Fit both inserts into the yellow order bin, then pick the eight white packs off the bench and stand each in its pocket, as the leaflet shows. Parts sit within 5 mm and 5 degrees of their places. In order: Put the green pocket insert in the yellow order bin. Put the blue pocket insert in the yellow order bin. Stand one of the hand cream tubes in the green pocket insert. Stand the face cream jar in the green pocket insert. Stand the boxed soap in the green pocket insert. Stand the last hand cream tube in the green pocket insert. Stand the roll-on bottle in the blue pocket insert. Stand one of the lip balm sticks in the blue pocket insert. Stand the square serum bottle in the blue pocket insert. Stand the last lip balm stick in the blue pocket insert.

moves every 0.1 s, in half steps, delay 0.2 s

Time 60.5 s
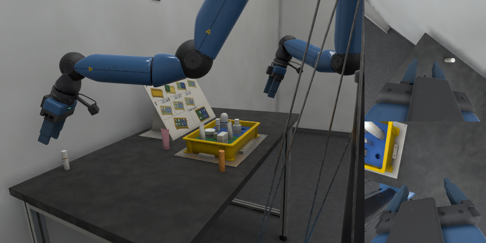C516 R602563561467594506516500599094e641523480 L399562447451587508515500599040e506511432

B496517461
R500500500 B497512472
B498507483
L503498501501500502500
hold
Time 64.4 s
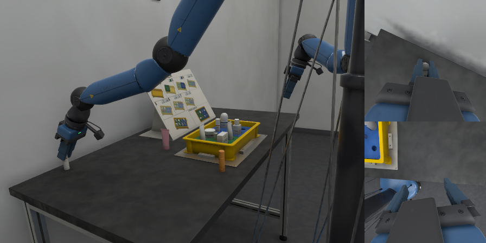C516 R614563553468594510531501595094e640523469 L395588470452586515530500595017e495508440

L531438510500510500500
L556434517500514500500
L578444525500516500500
L593460530500518500500
L600478535500520500500
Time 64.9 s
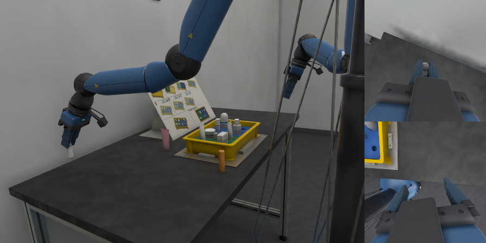C516 R614563553468594510531501595094e640523469 L404574472453586519538500593017e509516437

L603488536500522500500
L604492533499522498500
L604494533499524498500
L605494535502524499500
L605494535502524499500
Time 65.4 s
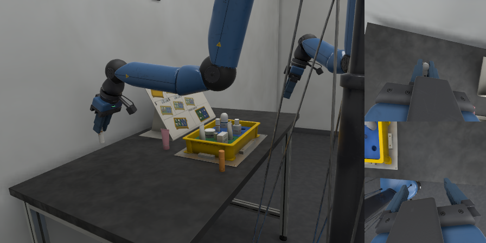C516 R614563553468594510531501595094e640523469 L432569481458587527555501584017e531522432

L605494535500526500500
L607494534500528500500
L605494535502526499500
L605494535501526497500
L605494535499528498500
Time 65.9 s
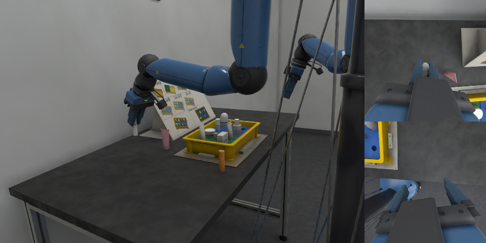C516 R614563553468594510531501595094e640523469 L460567491465586536573501568017e547523423

L607494534500528500500
L607494534502528499500
L607494534502528499500
L604494533501526497500
L606494532501526497500
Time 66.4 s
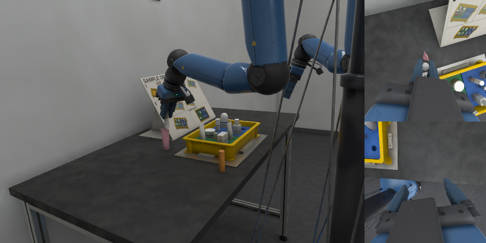C516 R614563553468594510531501595094e640523469 L489565500475586544588501548017e554522412

L607494534502526499500
L607494534500526500500
L607492534499524498500
L606494532501524497500
L606494532501524497500
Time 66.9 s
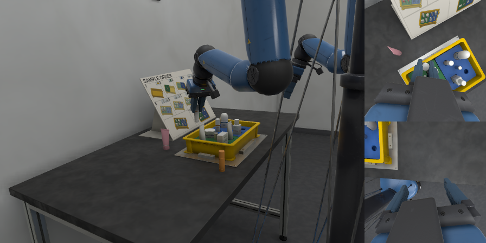C516 R614563553468594510531501595094e640523469 L518562509486587548597501526017e549521405

L607496534501522497500
L607506534499520498500
L603518531500520500500
L592536528502518499500
L575552522501516497500
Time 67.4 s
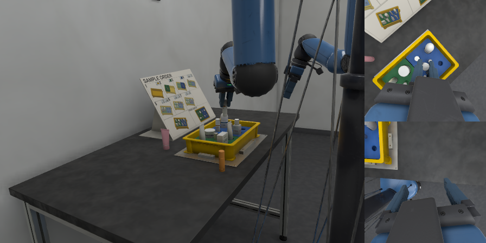C516 R614563553468594510531500595094e640523469 L547562518496587550600501506017e542522411

L544552512499510498500
L519544505
L505526502500502500500
hold
hold
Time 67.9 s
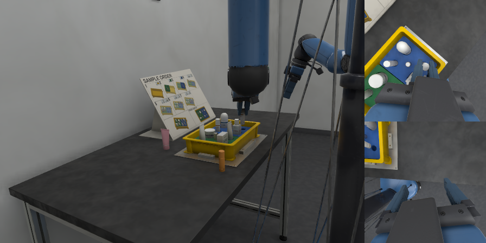C516 R614563553468594510531501595094e640523469 L560574522501587550600501497017e541523415

hold
L500510500
L500518500499502498500
L500524500
L499526498
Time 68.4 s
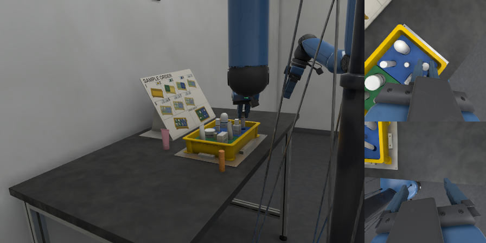C516 R614563553468594510531501595094e640523469 L560576522502587550600500496017e541523415

L502520499
L502514499502500499512
L500508500
L499504498
hold
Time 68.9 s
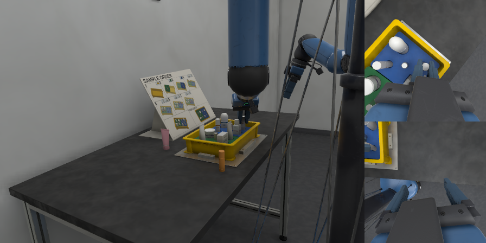C516 R614563553468594510531501595094e640523469 L560582522503586550600499496017e541523415

L500500500
hold
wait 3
L500478500
L499452498499500503517
L497430486
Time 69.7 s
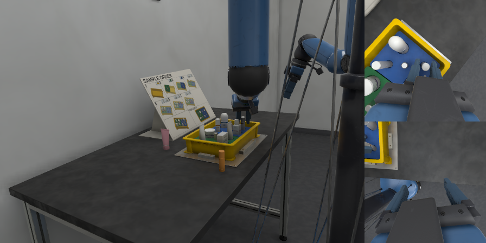C516 R614563553468594510531501595094e640523469 L560580522503586550600499496029e541523415

L495418471500500500540
L490424446500500500540
L484436424500500500540
L484448415500500500532
L483458418
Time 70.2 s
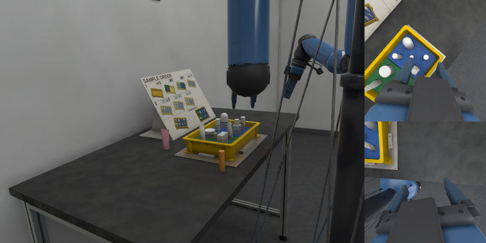C516 R614563553468594510531501595094e640523469 L558560511502587550600500495076e539521404

L487470436
L491480457
L497490479
hold
L500500500
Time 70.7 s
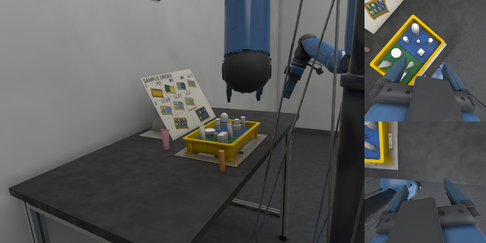C516 R614563553468594510531501595094e640523469 L555552496502586550600500495094e535516390

hold
hold
hold
hold
L500500500
hold
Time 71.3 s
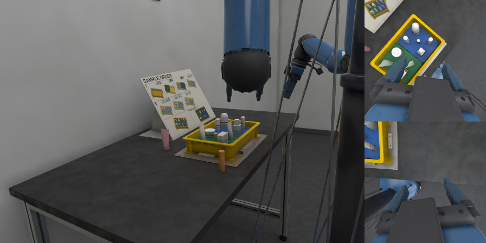C516 R614563553468594510531500595094e640523469 L555552496502587550600500495094e534516390

hold
hold
hold
hold
hold
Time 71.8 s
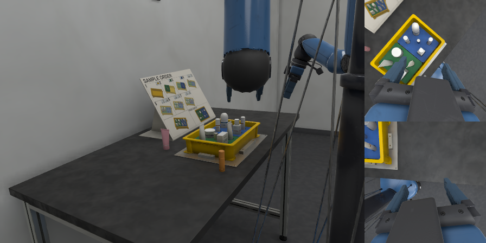C516 R614563553468594510531501595094e640523469 L555552496502587550600500495094e534516390

hold
hold
hold
hold
hold
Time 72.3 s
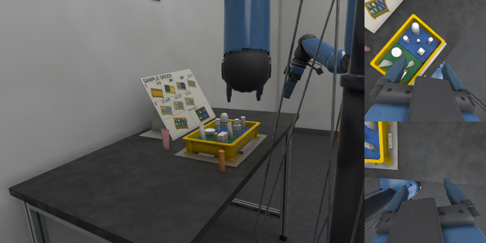C516 R614563553468594510531501595094e640523469 L555552496502587550600500495094e534516390

done
